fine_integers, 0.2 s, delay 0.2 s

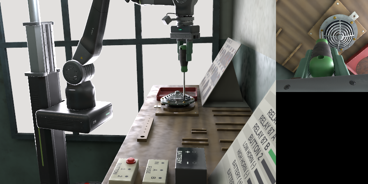R 607 -94 227, 0 0 -100, -87 49 0, 31. Base. Camera 893 -1253 378, -38 90 -23, 93 38 -4
60749,-9405,22702,15852,-27121,19,3141,0,0,0

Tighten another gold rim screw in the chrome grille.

60348,-9356,22878,26025,-17606,5,2146,5,-9,-1
